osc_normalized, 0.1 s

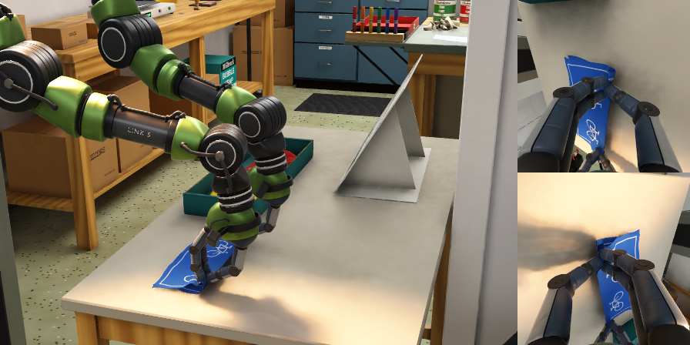R 536 -100 33, -46 0 -89, -89 0 46, 0, tips 0 -10 145, 12 4 146, -12 3 147. L 533 89 34, -46 0 -89, 89 0 -46, 0, tips 0 9 145, 12 -4 146, -12 -3 147. Base. Camera 1007 -1136 621, -32 89 -34, 94 33 -1

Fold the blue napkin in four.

[0.013, 0.000, -0.006, -0.006, 0.008, 0.000, 1.00, 0.000, 0.000, 0.000, 0.000, 0.000, 0.000, 0.000, 0.000, 0.000, 0.015, 0.000, -0.009, 0.000, 0.014, 0.000, 1.00, 0.000, 0.000, 0.000, 0.000, 0.000, 0.000, 0.000, 0.000, 0.000, 0.000, 0.000, 0.000]
